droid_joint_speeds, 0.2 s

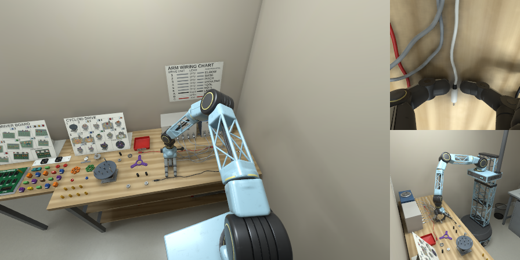R joints 14 78 34 85 -54 35 -127, 752 134 4, -4 9 -99, -99 16 5, 16, tips 0 -21 157, 30 125 156, 0 18 160, -30 123 159. Torso joints 722. Base. Camera 17 178 1075, 67 -22 -71, -31 -95 0

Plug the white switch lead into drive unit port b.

[0.00, 0.00, 0.00, 0.00, 0.00, 0.00, 0.00, 0.94, 0.000, 0.020, -0.001, 0.000, 0.000, 0.000, 0.000, -0.028, -0.001, 0.000, 0.000, 0.000, 0.000, 0.000, 0.000, 0.00]
